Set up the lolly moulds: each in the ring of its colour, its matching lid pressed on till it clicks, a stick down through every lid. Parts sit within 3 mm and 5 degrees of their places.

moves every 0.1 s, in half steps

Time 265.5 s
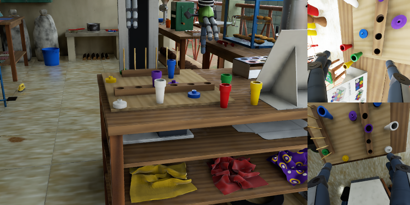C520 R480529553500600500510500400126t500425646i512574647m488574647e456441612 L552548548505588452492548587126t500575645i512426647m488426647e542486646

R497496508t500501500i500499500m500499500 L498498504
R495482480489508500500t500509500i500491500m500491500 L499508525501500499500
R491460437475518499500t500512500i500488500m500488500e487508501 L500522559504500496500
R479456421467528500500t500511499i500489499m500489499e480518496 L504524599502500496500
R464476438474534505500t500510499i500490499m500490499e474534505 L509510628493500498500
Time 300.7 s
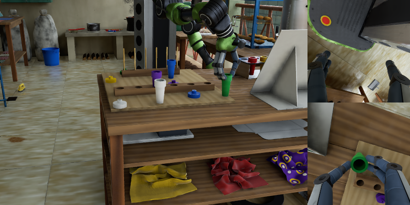C520 R568574530505599491417499444032t500475645i512525647m488524647e517517605 L569666745466591523425459551126t500575645i512426647m488426646e560551750

Rm500493498
hold
hold
R505482509
R516466521
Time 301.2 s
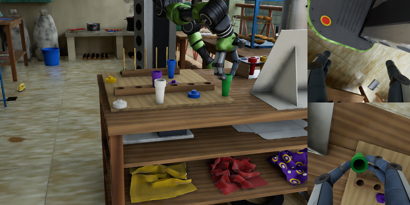C520 R569573530505599491417499444032t500475645i512524646m488524646e517517605 L568666745466591523425459551126t500575645i512426647m488426646e560551750

R535456544
R555454569
R574458590499496499500
R587460604497490497500
R594462609494484497500
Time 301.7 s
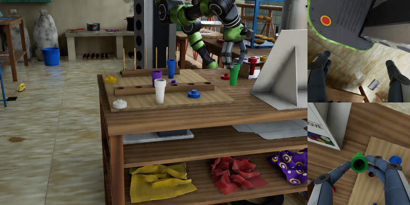C520 R579566542506599490418499442032t500475645i512524646m488524646e521524613 L568666745466591523425459551126t500575645i512426647m488426646e560551750

R597464609494480497500
R599464608494478497500
R600466606496476496500
R602464605496476496500
R602466605496474496500
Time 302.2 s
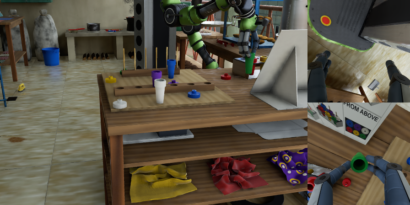C520 R599559563510599488427499431032t500475645i512524646m488524646e529528623 L569666745466591523425459551126t500575645i512426647m488426646e560551750

R602466605497472497500
R603468604499470499500
R603470606500470500500
R602474608501470501500
R599480610503470500500
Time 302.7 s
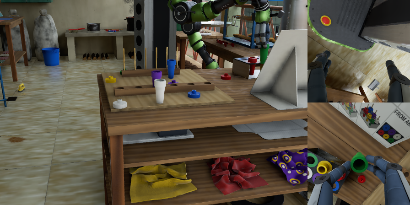C520 R619553583513599489442498419032t500475645i512524646m488524646e540524629 L569666745466591523425459551126t500575645i512426647m488426646e560551750

R596482613504470502500
R591490617504470504500
R588496620504472504500
R582506622504472504500
R575512624504476504500
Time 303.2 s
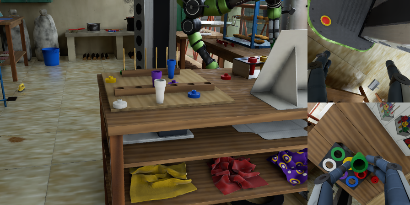C520 R638552605512599493459499409032t500475645i512524646m488523646e552518636 L569666745466591523425459552126t500575645i512426647m488426646e560551750

R563518613504480504500
R551520597501484504500
R531516564501490501500
R515508535
hold
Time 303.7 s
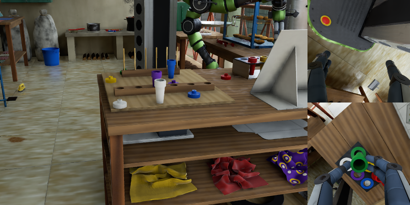C520 R648555622509599496469499405032t500475645i512524646m488523646e559514642 L569666745466591523425459552126t500575645i512426647m488426646e560551750

R498498504
hold
hold
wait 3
R494498500
hold
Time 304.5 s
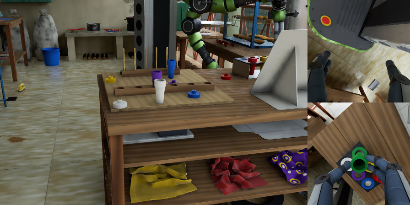C520 R648555623510599496469499405032t500475645i512524646m488523646e559514643 L569666745466591523425459551126t500575645i512426647m488426646e560551750

hold
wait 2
R496508498
R496516498501500501500
R494528497
R496536498
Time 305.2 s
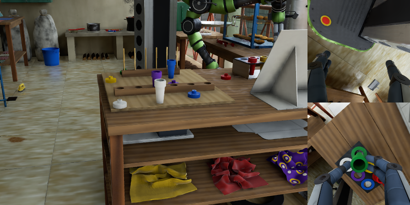C520 R648557623509599496469500405032t500475645i512524646m488523646e559514643 L569666745466591523425459552126t500575645i512426647m488426646e560551750

R497548500
R497560500
R497564500
R496562501
R496550501
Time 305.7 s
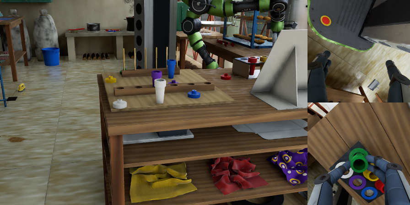C520 R647568622509600497469500405032t500475645i512524646m488523646e558515643 L569666745466591523425459552126t500575645i512426647m488426646e560551750

R496536501
R497522500
R497514500
hold
hold
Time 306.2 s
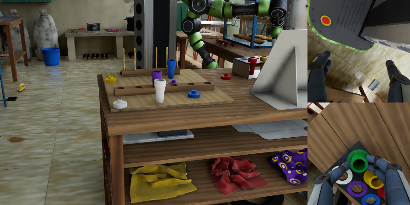C520 R648574622509600497469500405032t500475645i512524646m488523646e558515643 L569666745466591523425459552126t500575645i512426647m488426646e560551750

hold
hold
R496500501t500504499i500496499m500497499
Rt500501500i500500501m500500501
R497498500t500499500i500502500m500502500
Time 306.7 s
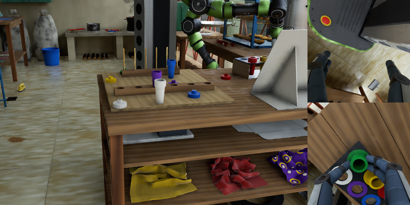C520 R648574622509600497469500405032t500475645i512524646m488523646e558515643 L569666745466591523425459552126t500575645i512426647m488426646e560551750

R497492500t500497500i500503500m500503500
R496474498t500496500i500504500m500504500
R490456495t500494500i500505500m500506500
R469448475500506500500t500496500
R441452451500514500500t500497500i500503500m500504500
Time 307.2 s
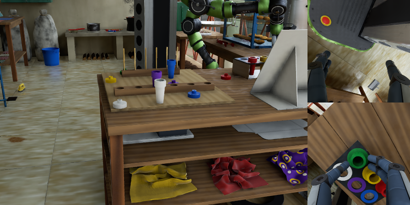C520 R647570622509600497469500405043t500469645i512530647m488529647e557516643 L569666745466591523425459552126t500575645i512426647m488426646e560551750

R414460427501524501500t500495500i500506500m500506500
R396470413501532501500
R388474407501538501500
R385480404501542501500
R385482404503544503500
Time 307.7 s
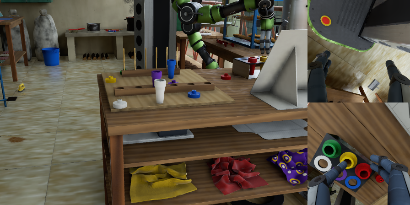C520 R628563605508600496450500413055t500464645i512536647m488535647e544527638 L569666745466591523425459551126t500575645i512426647m488426646e560551750

R384484406503546503500
R384486406503546503500
R384488406501546501500
R384490406501544501500
R382492407501544501500
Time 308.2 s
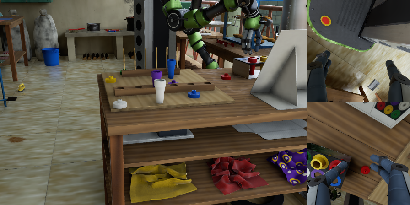C520 R606561587506600495426501433055t500464645i512536647m488535647e530534634 L569666745466591523425459551126t500575645i512426647m488426646e560552750

R382492407501542501500
R382492407501540501500
R382494407500536500500
R381496408499534501500
R381496408497530500500
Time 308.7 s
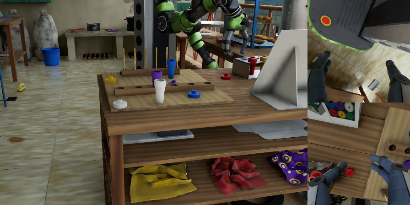C520 R583560568504600495411502455055t500464645i512536647m488535647e519537629 L569666745466591523425459551126t500575645i512426647m488426646e560552750

R382496410497528500500
R382498410497524500500
R384500409497522500500
R384502409496518501500
R382504410496516501500
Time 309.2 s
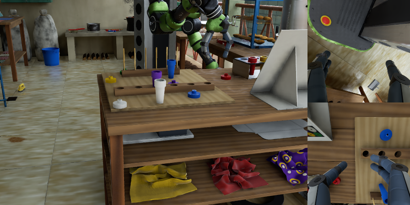C520 R560560550504600493405502470055t500464645i512536647m488535647e510536623 L569666745466591523425459551126t500575645i512426647m488426646e560552750

R381504408496514501500
R381506411496512501500
R382508410496510501500
R381510411496508501500
R382512410497506500500
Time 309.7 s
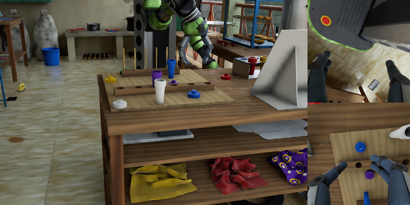C520 R537561532503600491403501478055t500464645i512536647m488535647e501532614 L568666745466591523425459551126t500575645i512426647m488426646e560552750

R381514411499506501500
R384514411
R386516414
R397518423
R412518437
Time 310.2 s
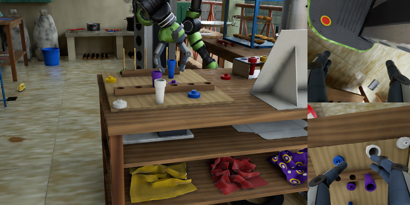C520 R514565515502600491402500480055t500464645i512536647m488535647e492521602 L568666745466591523425459551126t500575645i512426647m488426646e560552750

R441512459
hold
hold
hold
hold
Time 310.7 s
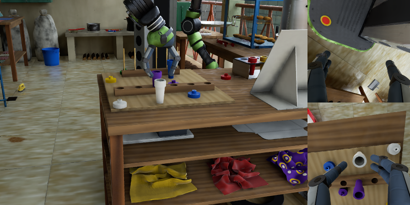C520 R507567509502599490402500480055t500464645i512536647m488535647e488516598 L568666745466591523425459551126t500575645i512426647m488426646e560552750

hold
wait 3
R504496504
hold
hold
hold
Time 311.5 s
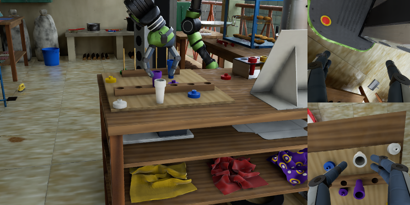C520 R507567510502599490402500480055t500464645i512536647m488535647e488516598 L568666745466591523425459551126t500575645i512426647m488426646e560552750

hold
R500514506
R500528508
R500538508
R500536506t500504500i500496500m500496500
R498526504t500503500i500497500m500498500
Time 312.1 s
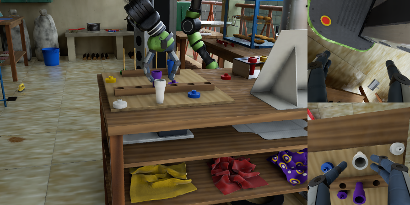C520 R507571510502599490402500480054t500464645i512535647m488535647e488517599 L568666745466591523425459551126t500575645i512426647m488426646e560552750

R500516503i500497500m500497500
Rt500503500i500497500m500497500
R500502503t500507499i500495499m500494499
Rt500502500i500498500m500498500
Rt500503500i500496500m500496500
